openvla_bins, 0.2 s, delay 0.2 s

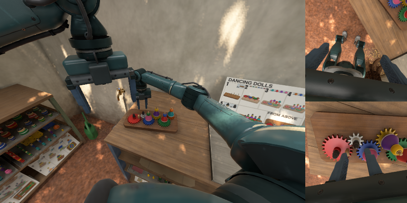R -64 34 654, 2 84 53, 99 -9 11, 35. L -112 2 278, 0 78 62, 92 -24 30, 110. Base. Camera 551, 0 -78 -62

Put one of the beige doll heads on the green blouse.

135 121 119 128 128 128 82 128 128 128 128 128 128 255 128 128 128
